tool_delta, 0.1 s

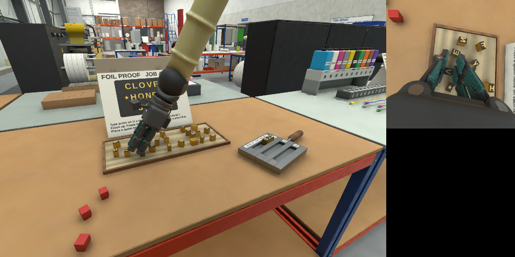R -176 303 506, -52 84 -15, -26 0 96, 20. Base. Camera 1210, 0 43 90, 100 0 0

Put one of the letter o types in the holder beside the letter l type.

R503500493500500500493 B500500500
